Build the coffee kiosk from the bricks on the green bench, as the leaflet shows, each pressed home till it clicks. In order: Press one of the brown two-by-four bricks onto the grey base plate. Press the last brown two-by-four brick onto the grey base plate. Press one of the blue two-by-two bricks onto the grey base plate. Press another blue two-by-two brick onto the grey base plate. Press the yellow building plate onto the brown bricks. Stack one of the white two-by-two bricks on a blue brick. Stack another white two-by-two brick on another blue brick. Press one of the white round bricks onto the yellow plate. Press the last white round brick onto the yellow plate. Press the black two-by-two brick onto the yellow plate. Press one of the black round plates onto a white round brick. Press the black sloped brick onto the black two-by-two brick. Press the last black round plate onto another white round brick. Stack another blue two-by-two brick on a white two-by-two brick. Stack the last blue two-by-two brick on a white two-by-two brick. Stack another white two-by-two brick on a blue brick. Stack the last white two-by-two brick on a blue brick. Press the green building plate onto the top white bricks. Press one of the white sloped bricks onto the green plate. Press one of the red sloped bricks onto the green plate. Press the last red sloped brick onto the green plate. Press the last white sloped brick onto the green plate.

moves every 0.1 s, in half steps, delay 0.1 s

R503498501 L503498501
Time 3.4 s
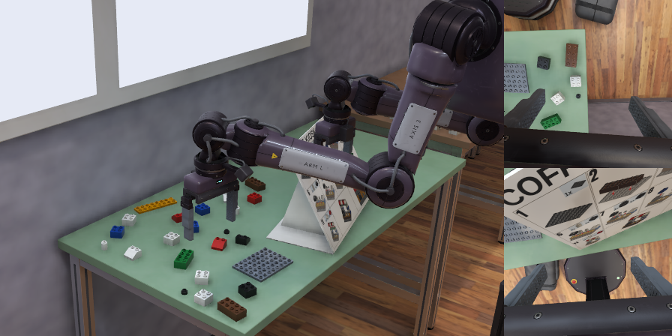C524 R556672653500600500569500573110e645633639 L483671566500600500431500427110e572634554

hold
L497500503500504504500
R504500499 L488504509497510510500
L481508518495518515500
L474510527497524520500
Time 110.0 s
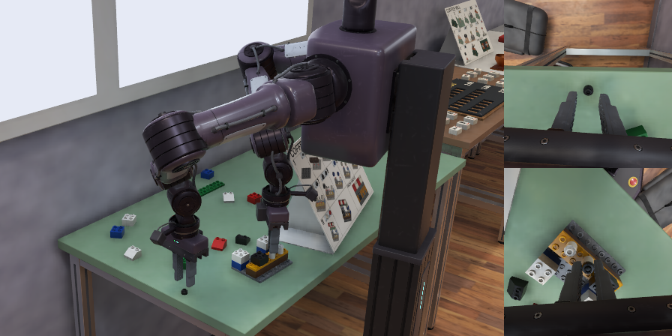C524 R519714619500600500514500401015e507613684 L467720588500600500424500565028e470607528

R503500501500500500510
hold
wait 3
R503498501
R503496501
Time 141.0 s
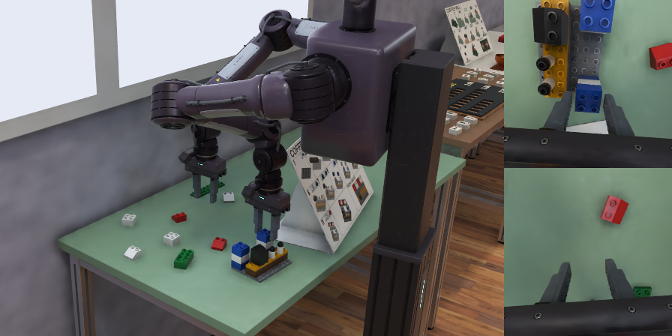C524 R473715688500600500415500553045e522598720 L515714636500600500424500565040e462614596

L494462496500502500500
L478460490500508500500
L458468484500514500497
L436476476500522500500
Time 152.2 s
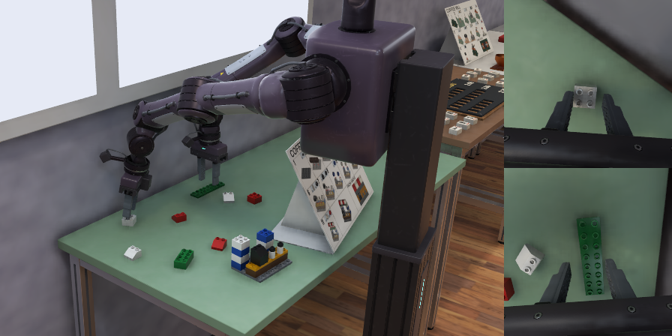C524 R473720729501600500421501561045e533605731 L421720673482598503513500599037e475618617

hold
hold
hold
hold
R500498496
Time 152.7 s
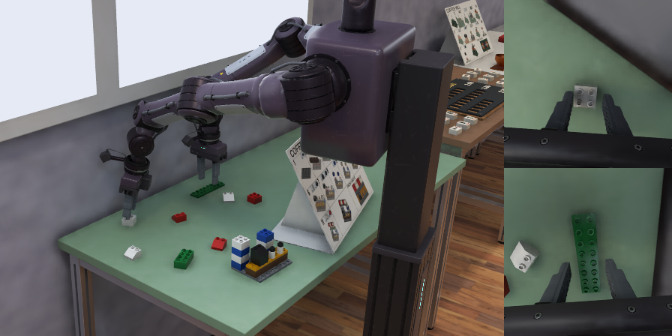C524 R473720730500600500421500561045e533605731 L421719673482598503513500599037e475617617

R499498494
hold
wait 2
L506498493500500500507
L506500493
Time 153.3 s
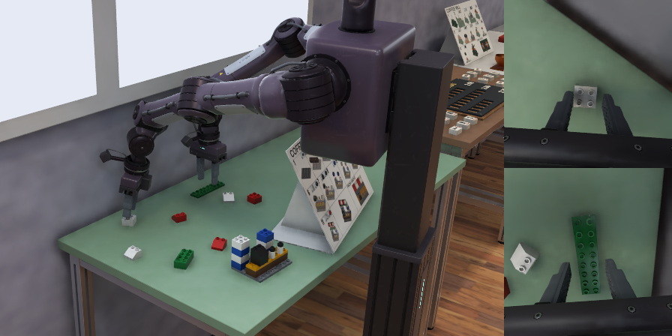C524 R472720730500600500421500561045e533605730 L421719673482598503513500599037e475617617

L505502491
L503502492
L504508494
L506514495
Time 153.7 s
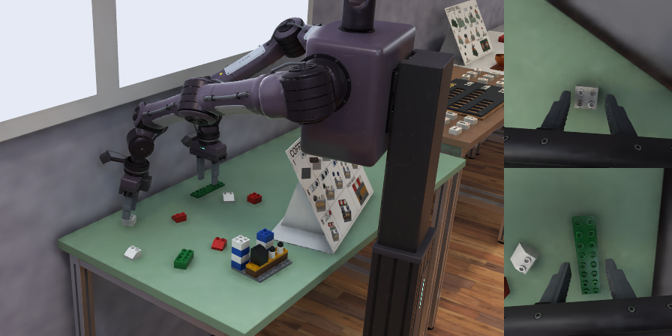C524 R472720730500600500421500561045e533605730 L420720672482598502513500599044e476618618

L506516493
L506512493
L506504493
L506498493
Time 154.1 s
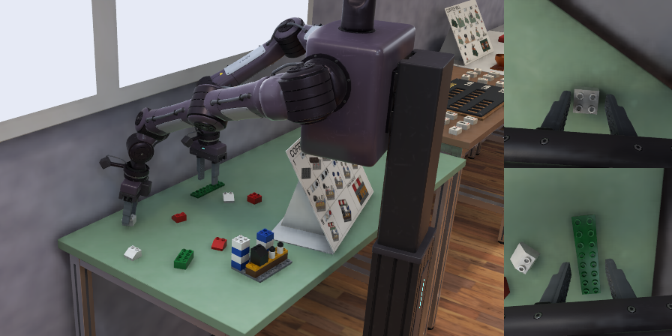C524 R472720730500600500421500561045e533605730 L420724673482598502513500599044e481624621

hold
L506496493500500500460
L507496492500500500460e499498498
L507496492500500500460
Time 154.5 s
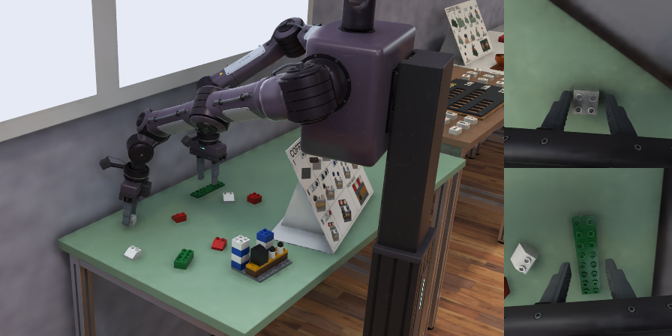C524 R472720730500600500421500561045e533605730 L420725673482598502513500599044e482624622

L505494491501500502460
L506496493501500502469
L505496491500500500500
L507494490
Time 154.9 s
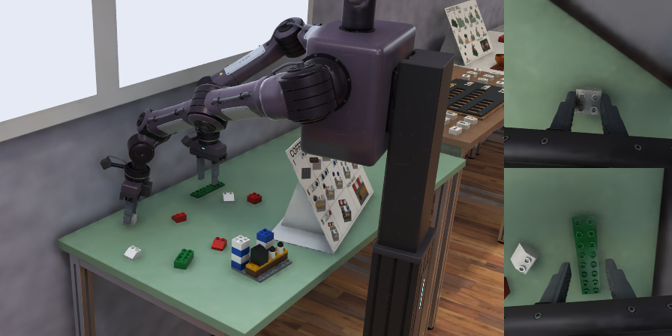C524 R472720730500600500421500561045e533605730 L420725673482598502513500599030e481623621

L510478489500498500500
L518460487500496500500
L536458482500490500500
L555466475500486500500
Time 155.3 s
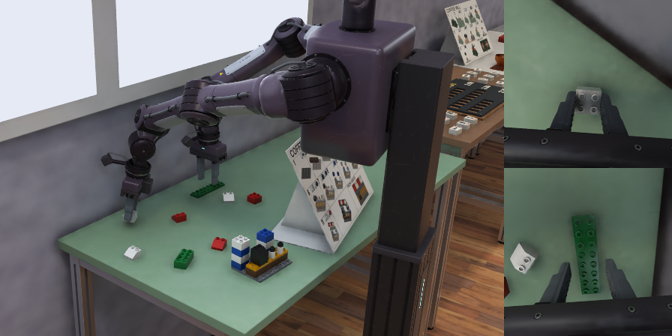C524 R472720730500600500421500561045e533605730 L422721672482598502512500599030e474618616

L570470475501482497500
L587472469501476497500
L602472464499470498500e478482457
L608472462499468498500e484488465
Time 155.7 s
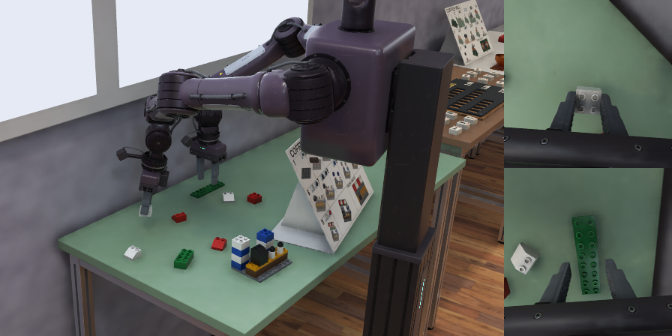C524 R472720730500600500421500561045e533605730 L436714666482598500497500600030e464610602

L607474460499468498500e489498472
L607476460499470498500e494494487
L608474462499470498500e498474505
L608474462497468499500e502460519
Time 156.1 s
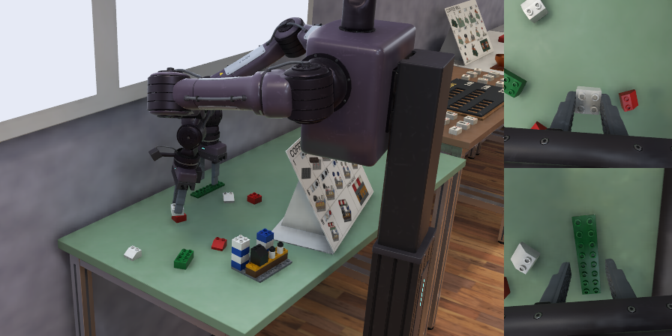C524 R472720730500600500421500561045e533605730 L458708658482598496474499596030e460607595

L608476462497468499500e507454530
L610478461499468498500e511458534
Re493506494 L609480459499468498500e515462537
L607482460497470499500e520472544
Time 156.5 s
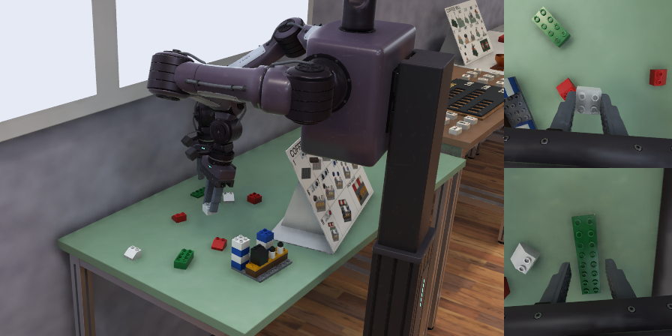C524 R472720730500600500421500561045e533605730 L481702649484598492451499587030e461598599

L605488461497470499500e523480546
L605496461499468498500e527482549
L597504462499470498500e529496548
L575514472499478498500e521512537
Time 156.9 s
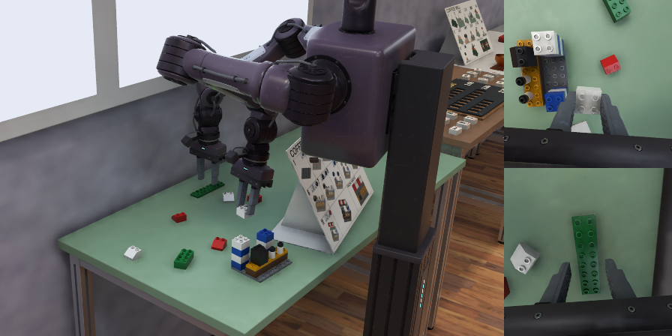C524 R472720730500600500421500561045e533605730 L504699641486598488432499573030e466592609

L548524480499486498500e512526521
L522528490
L506526495500498500500
L501514497
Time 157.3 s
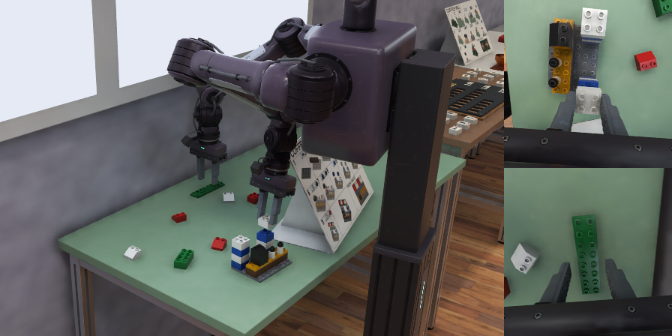C524 R472720730500600500421500561045e533605730 L515704636488598486424500565030e470596616

L502504499
hold
hold
hold
hold
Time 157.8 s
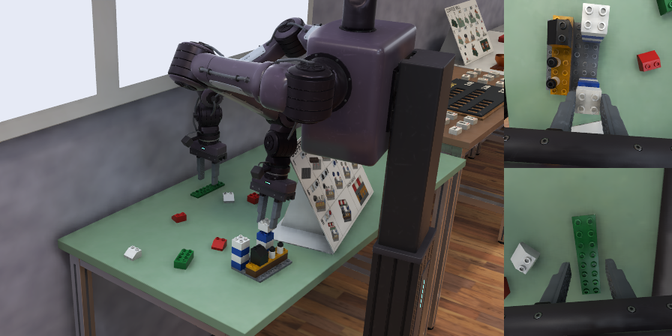C524 R472720730500600500421500561045e533605730 L515706636488598486424500565030e471598616

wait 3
L500498496
hold
L500500496
hold
hold
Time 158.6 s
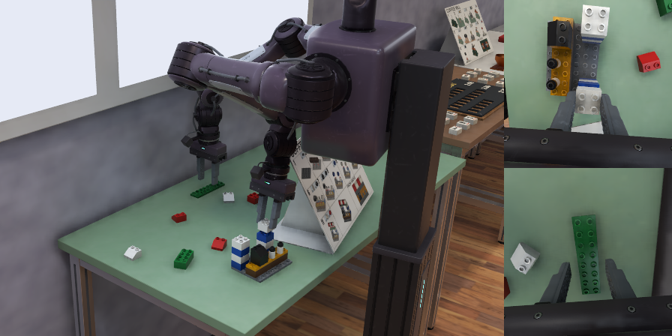C524 R472720730500600500421500561045e533605730 L515706636488598486424500565030e470598616

R503512497 L500500496
R503526497 L499502494
R503532497 L498502495502500499500
R501526497501500502460 L498502496
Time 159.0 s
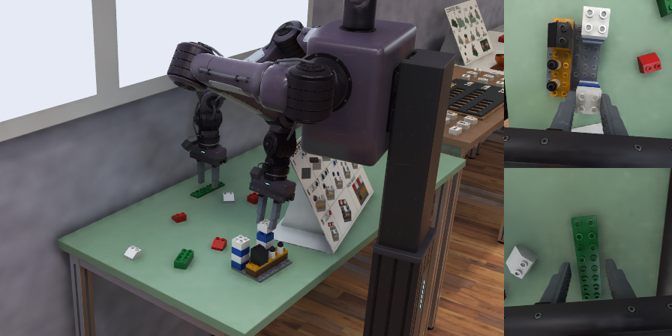C524 R472724730500600500421500561045e532607729 L515707636488598486424500565030e470598616

R501514497501500502460 L501504497
R502502499500500500460 L502504499
L502504499
R503498497500500500469 L501504497
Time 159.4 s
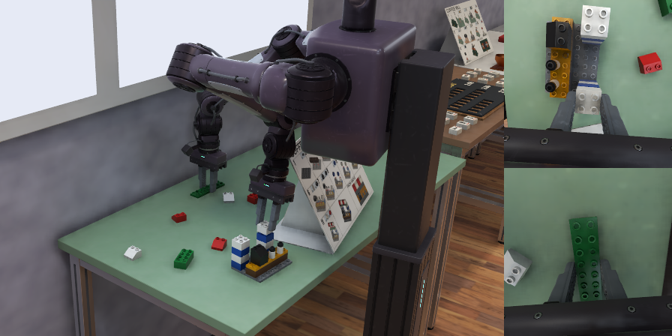C524 R472727730500600500421500561031e531610728 L515707636489598487424500565030e470598615

L500508496
L500514496
L500514496
hold
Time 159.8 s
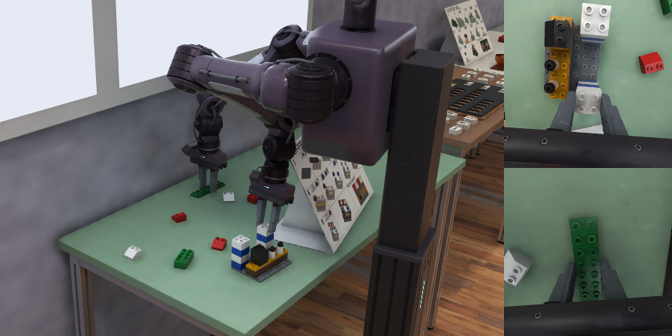C524 R473727730500600500421500561031e532610728 L515709636488598487424500565030e470599615

L500508496500500500500
hold
hold
hold
L501504497
L501500497500500500510
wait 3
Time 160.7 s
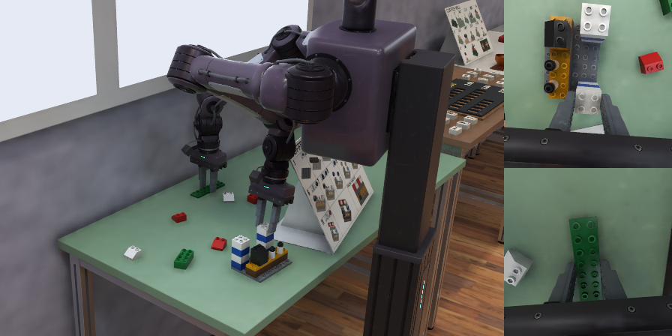C524 R472727730500600500421500561031e531610728 L514709636488598487424500565039e470599615

R501494497 L503496497
R504474494 L503480497
R507450486 L499466498500502500500
R516436458 L485466496500508500500
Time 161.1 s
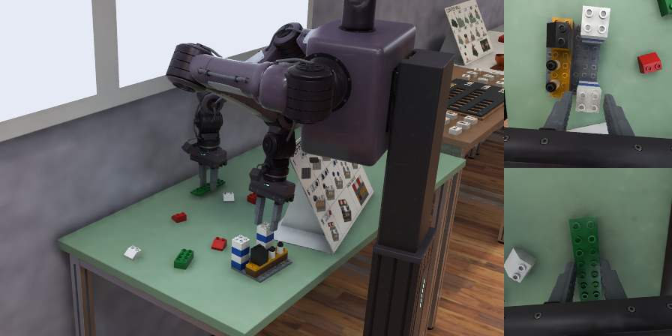C524 R473723729500600500421500561031e532609729 L515706636489598487424500565040e470598615

R528434430 L466472493502518499504
R532442411e507468510 L436484490504532498500
R536456400499502498500e501474502 L413496487505544496500
R537462397 L404506487504550494500e470462424
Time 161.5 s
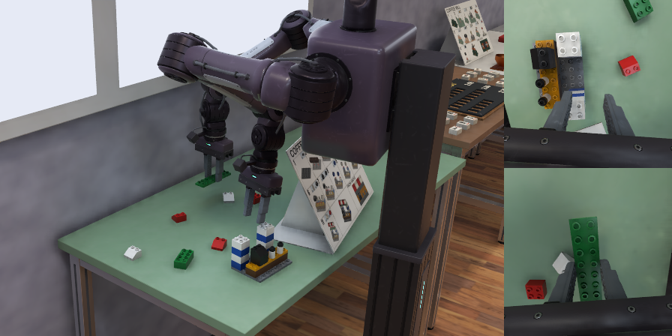C524 R478710713499600500421500561031e537600734 L504701635488599490438500578040e466591608

R538462399 L402512488502552495500e475472426
R538462399500502500500 L403518489503552497500e473506416
R539464398 L405524489502550495500e472532401
R538462399 L403526485502552495500e479546402
